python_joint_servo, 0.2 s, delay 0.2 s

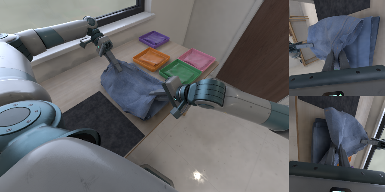R joints 71 15 -80 128 -128 64 -55, 435 187 119, 16 73 -67, 14 65 74, 12. L joints 72 77 -76 88 134 -89 -4, 490 435 119, -17 -73 -67, 14 65 -75, 15. Torso joints 634. Base. Head 32 52. Camera 119 42 553, 53 32 -79, 52 -85 0
right.servo_j([1.236, 0.268, -1.404, 2.236, -2.241, 1.112, -0.965])
right.gripper.move(0.012)
left.servo_j([1.263, 1.344, -1.331, 1.534, 2.343, -1.558, -0.072])
left.gripper.move(0.015)
torso.move(0.634)
base.move(0.000, 0.000, 0.000)
head.move(0.550, 0.902)

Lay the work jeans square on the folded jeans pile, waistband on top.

right.servo_j([1.194, 0.327, -1.406, 2.212, -2.265, 1.023, -1.031])
right.gripper.move(0.006)
left.servo_j([1.236, 1.284, -1.330, 1.434, 2.371, -1.569, -0.126])
left.gripper.move(0.008)
